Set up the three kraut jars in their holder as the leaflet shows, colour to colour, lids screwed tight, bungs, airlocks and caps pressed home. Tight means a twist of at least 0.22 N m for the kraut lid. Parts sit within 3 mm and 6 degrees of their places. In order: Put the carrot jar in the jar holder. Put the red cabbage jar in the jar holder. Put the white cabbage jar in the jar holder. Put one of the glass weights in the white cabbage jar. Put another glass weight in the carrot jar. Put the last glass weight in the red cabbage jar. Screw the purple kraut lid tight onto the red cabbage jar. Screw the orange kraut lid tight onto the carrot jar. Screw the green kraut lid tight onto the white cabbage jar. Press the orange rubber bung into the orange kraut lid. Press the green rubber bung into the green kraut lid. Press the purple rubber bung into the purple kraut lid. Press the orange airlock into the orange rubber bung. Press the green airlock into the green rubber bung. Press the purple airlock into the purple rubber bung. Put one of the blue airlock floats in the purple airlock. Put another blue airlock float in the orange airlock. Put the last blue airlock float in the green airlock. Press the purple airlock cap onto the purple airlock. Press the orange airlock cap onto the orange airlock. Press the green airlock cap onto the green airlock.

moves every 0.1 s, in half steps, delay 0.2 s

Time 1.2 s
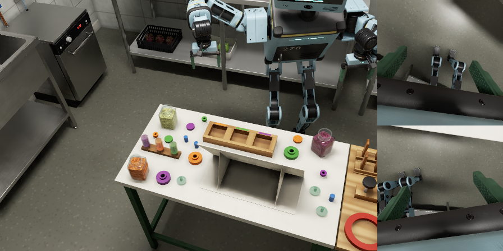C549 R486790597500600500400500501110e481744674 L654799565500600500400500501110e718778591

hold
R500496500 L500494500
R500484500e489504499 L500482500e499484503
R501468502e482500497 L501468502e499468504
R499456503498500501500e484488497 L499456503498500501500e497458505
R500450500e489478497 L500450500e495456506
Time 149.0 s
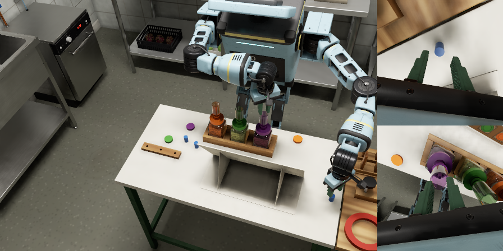C549 R546795519500600500404500473023e477742554 L609838443501600500415500448040e641766511

R500498500 L499520503501498502500
R496494500 L498538505
R466486507 L500542504
R431482516500500500503 L500534500500500500470
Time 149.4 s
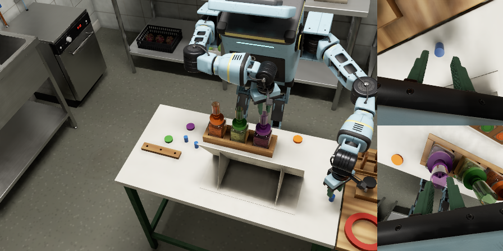C549 R546795520500600500404500473023e477742554 L609840443500600500415500447040e641767511

R398486524 L498518501
R376492528e389498545
R368496529e387500556
R367498527500500500510e389504568
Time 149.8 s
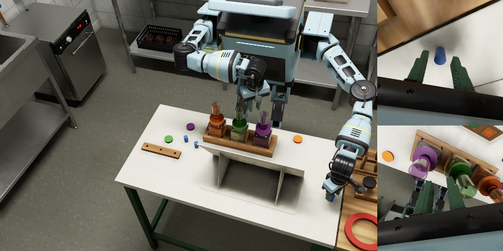C549 R533792523500600500404500474023e464741558 L608847444500600500415500447040e640771511

R365498528e398506575
R364502531e407512581
R368508529e416518583
R369512527501500502504e428516585
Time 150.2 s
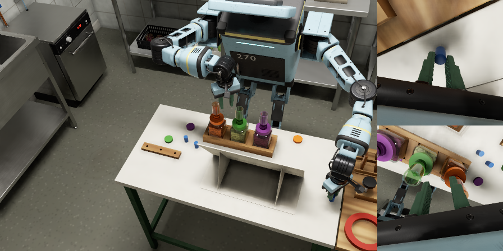C549 R503791529501600499404500474033e439741573 L608847444500600500415500447019e640771511

R371524528
R376538528
R385558525
R399576522
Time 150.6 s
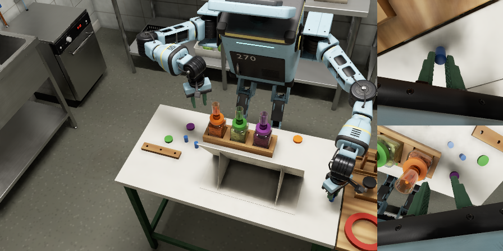C549 R474794535500600499404500474037e422746592 L608847444500600500415500447019e640771511

R422596515e479538551
R446606510e489536532
R470594505e495532515
R486572503
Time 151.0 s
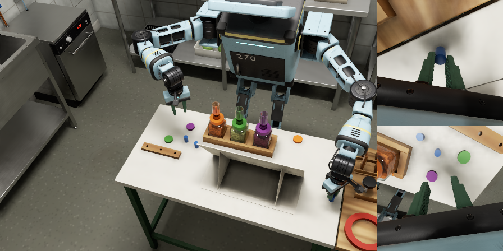C549 R452811540500600500404500474037e414755608 L608847444500600500415500447019e640771511

R496538501500500500500
hold
hold
hold
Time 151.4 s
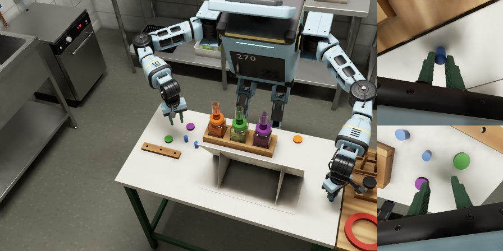C549 R448826541500600500404500474037e414761610 L608847444500600500415500447019e640771511

L500492500
L497478503
L483450522
L465428543
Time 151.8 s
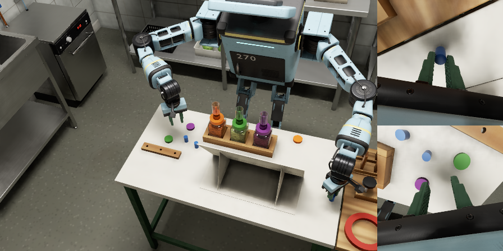C549 R448826541500600500404500474037e414761610 L608846444500600500415500447019e640771511

L449418562
L437418576
L431420582e517460506
L430422585
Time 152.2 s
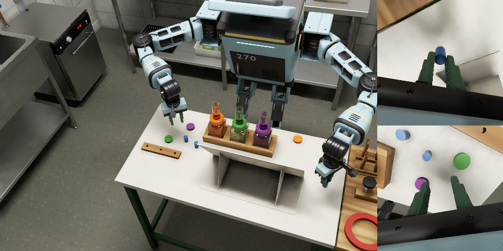C549 R448826541500600500404500474037e414761610 L600830455500600499415500447019e647764513

L430426587
L428428587
L428428587
L428428587
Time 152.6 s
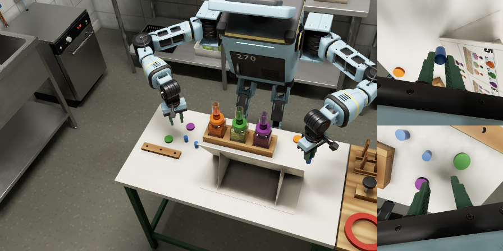C549 R448826541500600500404500474037e414761610 L584813473500600500415500447019e650756514

L428430587e463460486
L427430588
L423432589
L423438589
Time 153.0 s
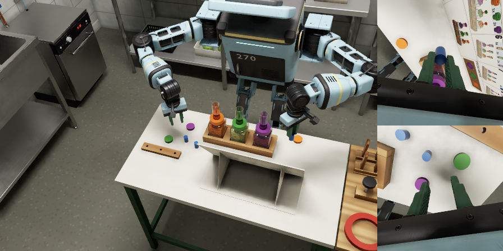C549 R448826541500600500404500474037e414761610 L569797492500600500415500447019e645749512

L423448589
L428462585e427466489
L447492563e446482493
L469518537e468498495
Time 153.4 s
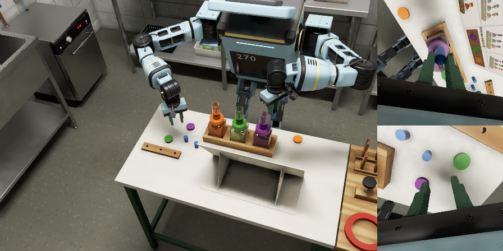C549 R448826541500600500404500474037e414761610 L552785512500600500415500447019e631741509

L487520516
hold
hold
hold
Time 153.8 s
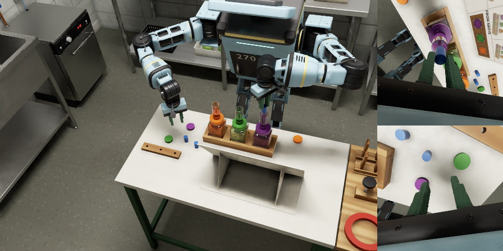C549 R448826541500600500404500473037e414761610 L546787519500600500415500447019e622739508

L500504500
L502520499
L502548499e503518497
L501556502e503516497
L501536504
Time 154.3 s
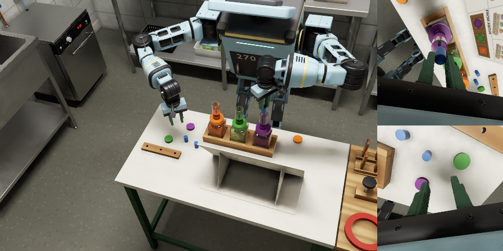C549 R448826541500600500404500474037e414761610 L546788519500600500415500447019e622740508

L501512502
hold
L500500500
L500500500500500500514
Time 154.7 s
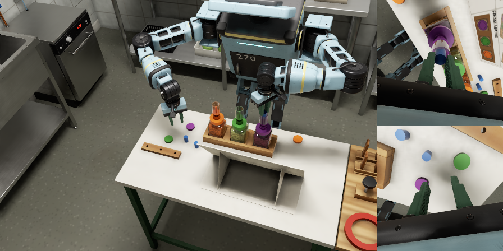C549 R448826541500600500404500474037e414761610 L546796520500600500415500447019e623742507

L500500500500500500511
hold
hold
hold
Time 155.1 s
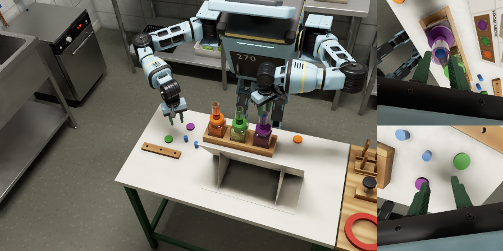C549 R448826541500600500404500474037e414761610 L546796520500600500415500447031e623742507

hold
R513508489 L500492500
R526518479 L502484499
R534530472 L518476497
R536542471 L538474494500500500511
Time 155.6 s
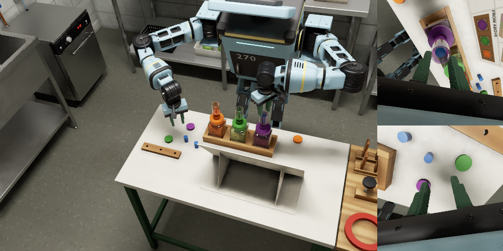C549 R450828540500600500404500473037e414761608 L546795520500600500415500447030e623742507

R527544481 L569494491
R512538491 L596520487500500500515
R505520496 L606536485
R500506500 L608542485499500498509e606530543
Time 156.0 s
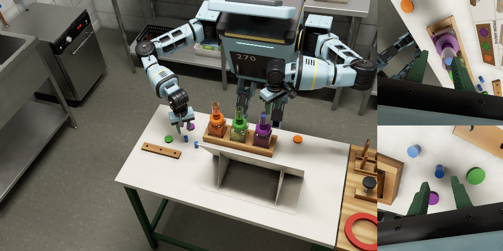C549 R456836535500600500404500473037e418765600 L558793518499600500415500447048e632741509

L609548484e609530555
L608550486500500500504e604534565
L604554486e596536571
L601560485e582532574
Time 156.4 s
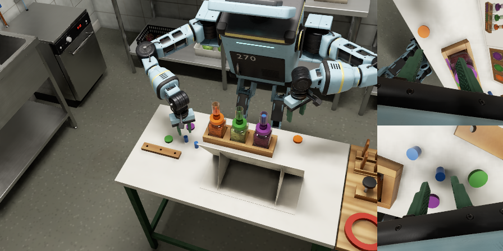C549 R456838534500600500404500474037e418767600 L582803515500600500415499447062e656749519

L589568487
R500500500 L574572491
L549568494
L525554497
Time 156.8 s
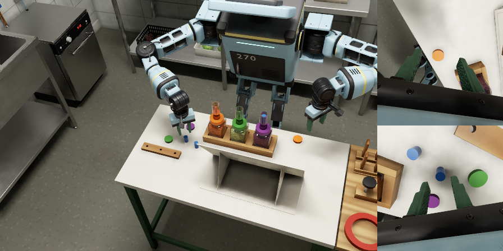C549 R456838535500600500404500474037e418766600 L603817512499600500415499447062e675756534

L508530499
hold
hold
hold
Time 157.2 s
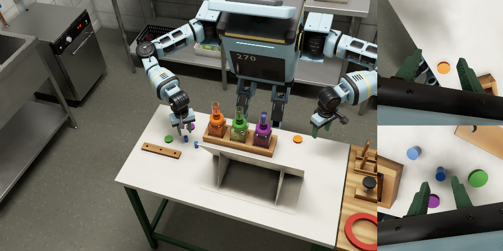C549 R456838535500600500404500474037e418767600 L608826511500600500415500447062e679759540

R500522500 L499500498
R499540503
R499542503e503512497 L500500500
R500534500
R500518500
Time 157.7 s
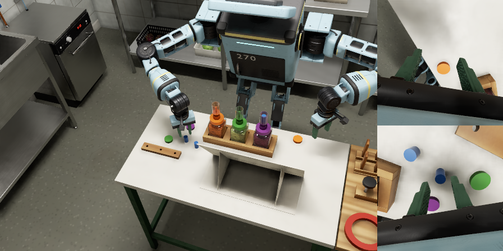C549 R456842535500600500404500474037e418769600 L608826511500600500415500447062e679759539

R501506502
hold
R500500500500500500472
hold
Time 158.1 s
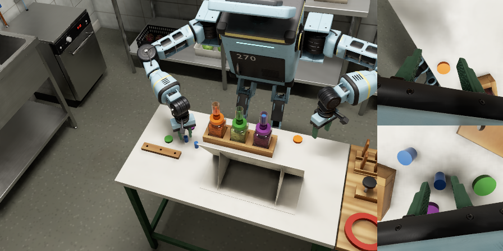C549 R456847535500600500404500474037e419770599 L608826511500600500415500447062e679759540

hold
hold
hold
hold
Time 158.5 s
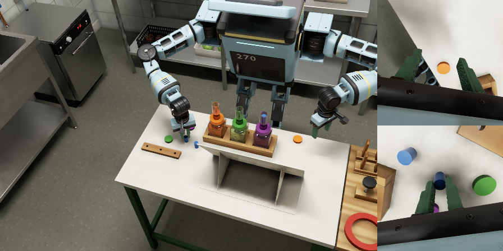C549 R456847535500600500404500474019e419770599 L608826511500600500415500447062e679759540

R500490500
R500476500
R502444499
R503412501
R510392503e493450505
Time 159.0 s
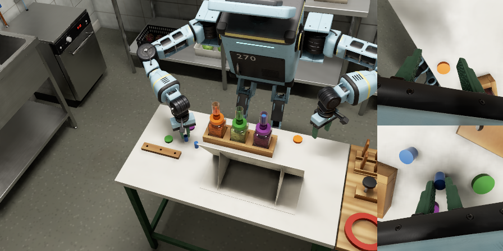C549 R456844535500600500404500473019e418769599 L608826511500600500415500447062e679759540

R516384502e497446499
R526382501e505448490
R536384504
R551392504
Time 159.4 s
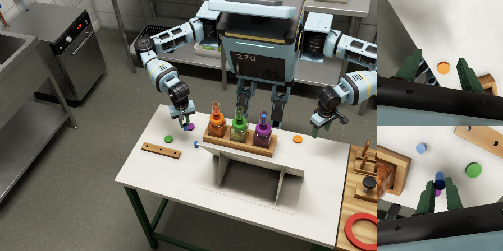C549 R458822535500600499404500474019e417759600 L608826511500600500415500447062e679759540

R565404507
R578422509
R589434509e535454452
R595446508
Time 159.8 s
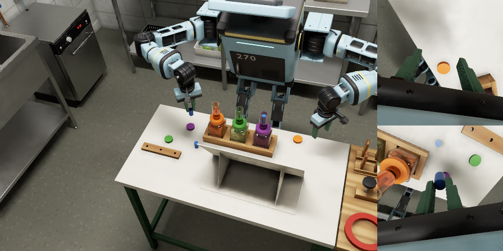C549 R469798536500600500404500474019e420749596 L608826511500600500415500447062e679759539

R595456508
R574482508
R545506506
R520510503
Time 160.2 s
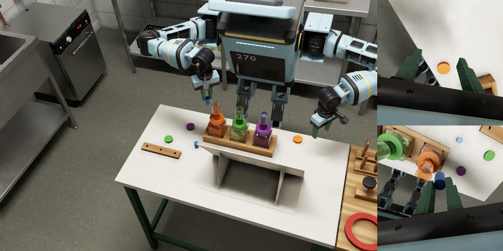C549 R489785538500600500404500474019e428740585 L608826511500600500415500447062e679759539

hold
hold
hold
R499506498
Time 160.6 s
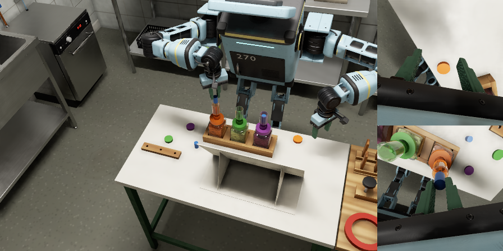C549 R495786539500600500404500474019e431740581 L608826511500600500415500447062e679759539

R498526501
R499548503
R499552503e493536498
R499534503e499530496
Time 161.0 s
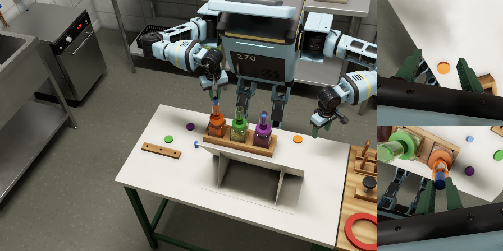C549 R495790539500600500404500474019e431741581 L608826511500600500415500447062e679759540

R501512502
hold
hold
hold
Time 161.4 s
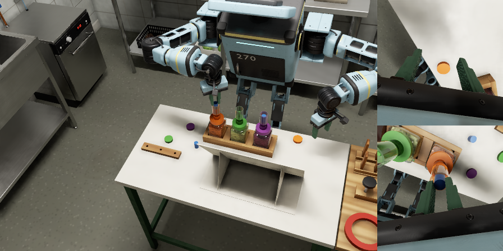C549 R495796540500600500404500474019e430747581 L608826511500600500415500447062e679759540

R500500500500500500515
R500500500500500500511
hold
hold
hold
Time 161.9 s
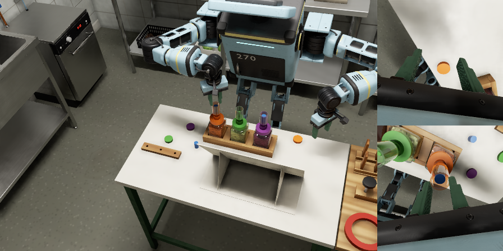C549 R495796540500600500404500474030e430747581 L608826511500600500415500447062e679759540

hold
R500494500
R495486498
R478478487500506500500
R456474474500512500500
R434482461500516500500
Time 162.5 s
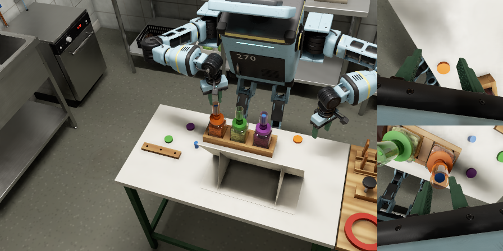C549 R495795539500600500404500474030e430746581 L608826511500600500415500447062e679759540

R423498455500518500505
R430518458500518500500
R445536468500518500500
R458562475500520500500e492524507
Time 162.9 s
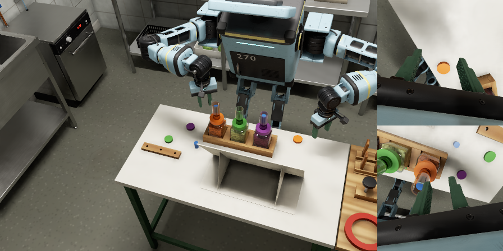C549 R482791532500600500401500485035e427746585 L608826511500600500415500447062e679759540

R467586481499524503503e493532505
R477602485499526503500e493544505
R483612489500526500500e498552501
R489616494498526501500e500552500
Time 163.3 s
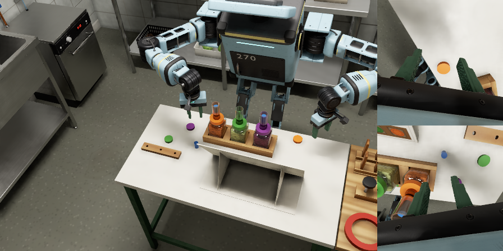C549 R471804526500600500400500501038e425752587 L608826511500600500415500447062e679759540

R495614498498524501500e504552499
R498592501500518500500
R499562498500510500500
R500534500498506501500
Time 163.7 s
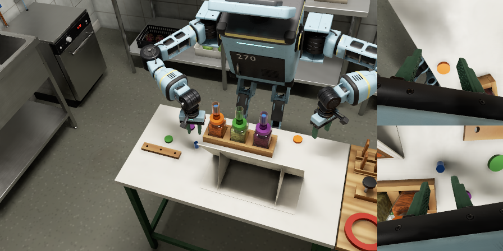C549 R469830524500600500402500520038e425764586 L608826511500600500415500447062e679759540

hold
hold
hold
R500518500499498498500
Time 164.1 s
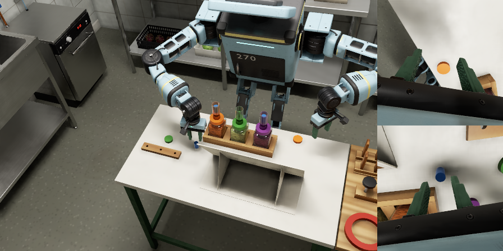C549 R469839524499600500403499526038e426768586 L608826511500600500415500447062e679759540

R501536502
R500538504502500499500
R498528501
R500518500
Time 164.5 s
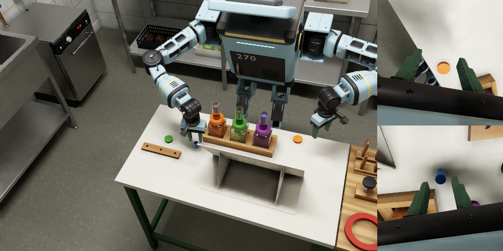C549 R469843524500600500403500525038e426770587 L608826511500600500415500447062e679759540

hold
hold
R500500500500500500472
hold
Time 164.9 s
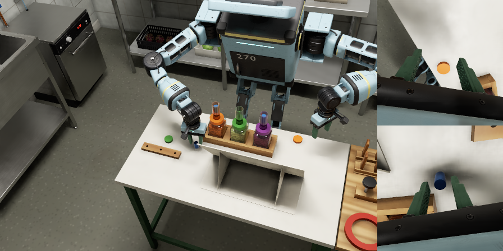C549 R469847524500600500403500525038e427773586 L608826511500600500415500447062e679759540

hold
hold
hold
hold
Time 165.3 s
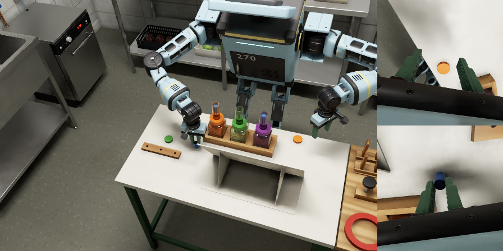C549 R469847524500600500403500525019e427773586 L608826511500600500415500447062e679759540

R500490500
R500474500
R502438499e492464501
R506402500e492448501
R516380502e494442500
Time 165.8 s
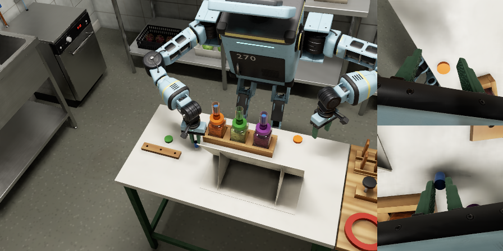C549 R469844524500600500403500525019e426771587 L608826511500600500415500447062e679759540

R527372504e502442493
R543380505e511446483
R558386506e519448476
R576400507e531450464
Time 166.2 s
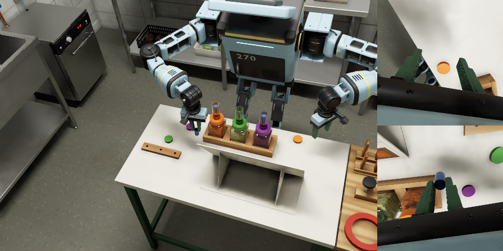C549 R472819525500600500403500525019e425759586 L608826511500600500415500447062e679759540

R593408509e543448456
R611422509e558454446
R619438508e567458445
R621446509
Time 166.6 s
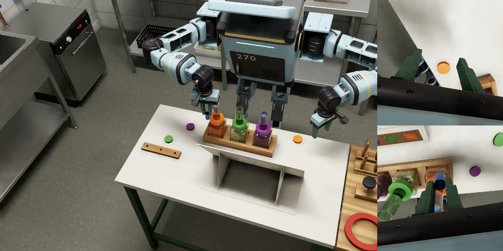C549 R488796527500600500403500525019e432747579 L608826511500600500415500447062e679759540

R613462510
R582488507
R546512504 L500500500
R520516503
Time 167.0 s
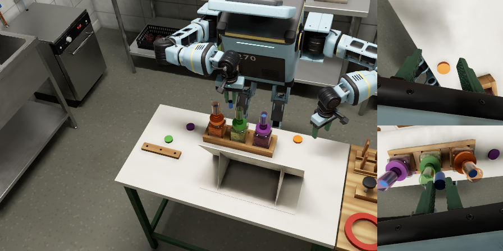C549 R515784529500600500403500525019e448739566 L608826511500600500415500447062e679759539

hold
R500500500
hold
R499502498
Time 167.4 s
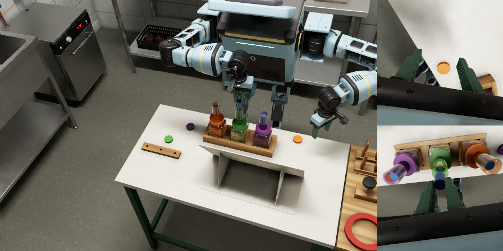C549 R521786529500600500403500525019e452740564 L608826511500600500415500447062e679759540

R499516498
R500542500
R499558503
R499546503e498536494
R501520502
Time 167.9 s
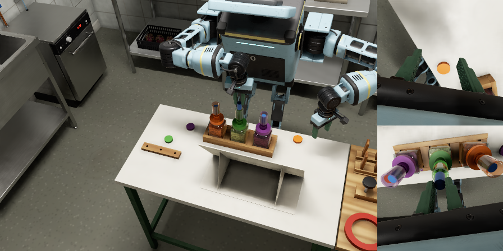C549 R521790529500600500403500525019e452742563 L608826511500600500415500447062e679759540

R500504500
hold
hold
R500500500500500500515
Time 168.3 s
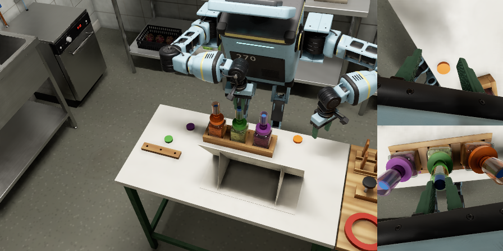C549 R521796529500600500403500525019e451747563 L608826511500600500415500447062e679759540

R500500500500500500511
hold
hold
hold
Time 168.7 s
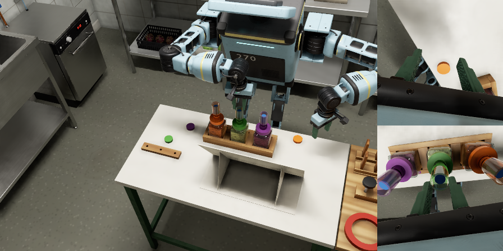C549 R521796529500600500403500525030e451747563 L608826511500600500415500447062e679759540

hold
R500494500
R496482501
R480462510
R457448521500500500510
R419460535
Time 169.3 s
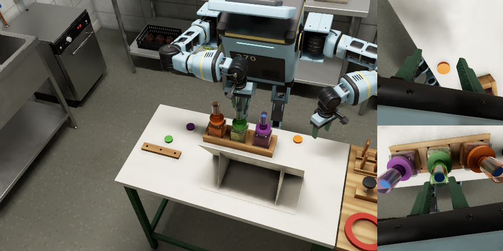C549 R520794530500600500403500525030e451746563 L608826511500600500415500447062e679759540

R392484548500500500509
R378508555e402512591
R378522557500500500507e408518601
R382536556e419532606
